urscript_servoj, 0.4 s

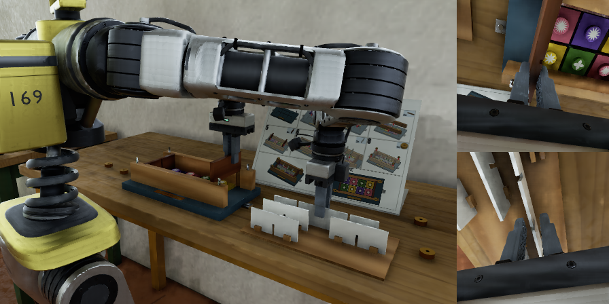R joints 81 63 -101 102 82 -73 -60, 421 -313 892, 0 0 -100, 98 19 0, 20. L joints 93 5 -103 89 -87 77 94, 401 -48 954, 0 0 -100, -19 98 0, 11. Torso joints 461. Base. Camera -217 -667 1233, 67 68 -29, 71 -70 0
servoj([1.4199, 1.0968, -1.7582, 1.7827, 1.4335, -1.2732, -1.0470]) # right
rq_move(209) # right
servoj([1.6220, 0.0874, -1.7993, 1.5498, -1.5117, 1.3458, 1.6395]) # left
rq_move(230) # left
set_torso([0.461])
set_base([0.000, 0.000, 0.0000])

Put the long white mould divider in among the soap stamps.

servoj([1.4162, 1.0962, -1.7591, 1.7809, 1.4306, -1.2690, -1.0562]) # right
rq_move(255) # right
servoj([1.6226, 0.0880, -1.7985, 1.5500, -1.5107, 1.3467, 1.6388]) # left
rq_move(255) # left
set_base([0.000, 0.000, 0.0001])
